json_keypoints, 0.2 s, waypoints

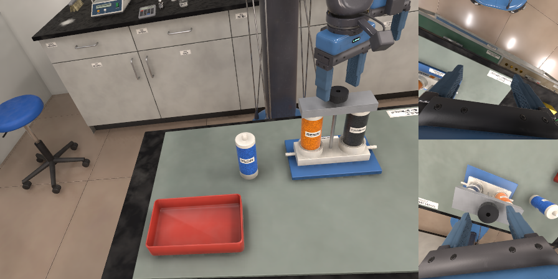R 685 -218 219, 0 0 -100, 24 -97 0, 68. L 519 -12 196, 0 0 -100, 0 100 0, 94. Camera 1149 -540 594, -74 7 -67, 24 96 -17
{"right": {"points": [684.6, -218.1, 339.0, 674.3, -175.3, 219.1, 695.5, -260.7, 219.0]}, "left": {"points": [518.8, -12.4, 316.0, 518.8, 44.6, 196.0, 518.8, -69.4, 196.0]}}

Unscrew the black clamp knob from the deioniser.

{"right": {"points": [685.5, -218.7, 328.6, 675.4, -175.9, 208.6, 696.6, -261.3, 208.6]}}
